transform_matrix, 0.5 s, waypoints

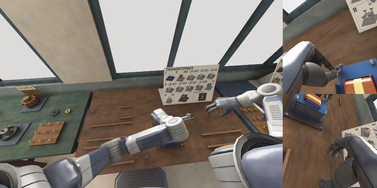R 345 -490 937, 0 0 -100, 36 93 0, 60, tips 15 9 124, 24 84 125, 6 85 125, -10 41 66, -22 39 59. L 357 -151 901, 8 -5 -100, -96 -26 -6, 0, tips 16 -41 124, 16 -55 125, 6 -45 63, -10 -43 56, -22 -42 51. Base. Camera 110 -11 1454, 65 -7 -76, -10 -99 0
right matrix: -0.934 0.357 -0.005 0.345 0.357 0.934 -0.001 -0.490 0.004 -0.002 -1.000 0.937; gripper: 0.060; thumb: 0.015 0.009 0.124; index: 0.024 0.084 0.125; middle: 0.006 0.085 0.125; ring: -0.010 0.041 0.066; little: -0.022 0.039 0.059
left matrix: 0.257 -0.963 0.080 0.357 -0.964 -0.262 -0.047 -0.151 0.066 -0.065 -0.996 0.901; gripper: 0.000; thumb: 0.016 -0.041 0.124; index: 0.016 -0.055 0.125; middle: 0.006 -0.045 0.063; ring: -0.010 -0.043 0.056; little: -0.022 -0.042 0.051
base: 0.000 0.000 0.000

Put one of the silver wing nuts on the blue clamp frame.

right middle: 0.007 0.084 0.125; ring: -0.010 0.041 0.065; little: -0.021 0.039 0.058
left matrix: 0.257 -0.963 0.080 0.357 -0.964 -0.261 -0.047 -0.152 0.066 -0.065 -0.996 0.898; thumb: 0.016 -0.050 0.121; index: 0.018 -0.044 0.121; ring: -0.011 -0.042 0.056
